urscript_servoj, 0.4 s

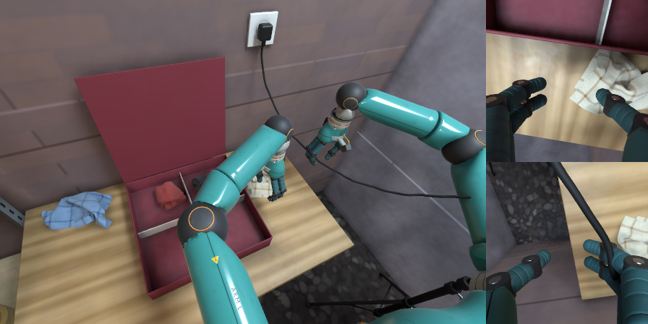R joints 126 65 -77 84 102 -97 -36, 591 -200 886, 0 0 -100, 11 99 0, 40, tips 0 -29 146, 12 28 147, -12 29 147. L joints 124 35 -73 69 97 -96 -111, 575 -2 830, -7 -1 -100, 99 12 -8, 60, tips 0 44 146, 12 -33 147, -12 -33 147. Torso joints 306. Base. Camera 232 289 1447, 57 -32 -75, -40 -91 8
servoj([2.2015, 1.1317, -1.3369, 1.4580, 1.7755, -1.6863, -0.6305]) # right
rq_move(175) # right
set_thumb([0.000, -0.029, 0.146]) # right
set_index([0.012, 0.028, 0.147]) # right
set_middle([-0.012, 0.029, 0.147]) # right
servoj([2.1617, 0.6099, -1.2665, 1.2033, 1.6946, -1.6830, -1.9434]) # left
rq_move(134) # left
set_thumb([0.000, 0.044, 0.146]) # left
set_index([0.012, -0.033, 0.147]) # left
set_middle([-0.012, -0.033, 0.147]) # left
set_torso([0.306])
set_base([0.000, 0.000, 0.0000])

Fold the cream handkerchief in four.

servoj([2.1936, 1.1426, -1.3364, 1.4728, 1.7746, -1.6810, -0.6289]) # right
rq_move(194) # right
set_thumb([0.000, -0.022, 0.145]) # right
set_index([0.012, 0.022, 0.147]) # right
set_middle([-0.012, 0.024, 0.147]) # right
servoj([2.1737, 0.4112, -1.3299, 0.9494, 1.6126, -1.5887, -2.1740]) # left
rq_move(186) # left
set_thumb([0.000, 0.027, 0.146]) # left
set_index([0.012, -0.022, 0.147]) # left
set_middle([-0.012, -0.023, 0.147]) # left
set_torso([0.307])
set_base([0.000, 0.000, -0.0001])
